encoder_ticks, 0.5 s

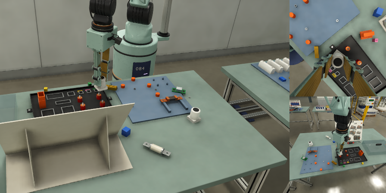R joints 36 26 115 -1 39 -78, 559 -396 921, 0 -1 -100, 68 -74 1, 40. Torso joints 5. Base. Camera 1671 -719 1617, -74 37 -56, 38 92 10
2463,2347,3352,2035,2490,1159,40,5,0,0,2048

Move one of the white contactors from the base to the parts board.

2353,2338,3419,2040,2437,1250,31,5,0,0,2048
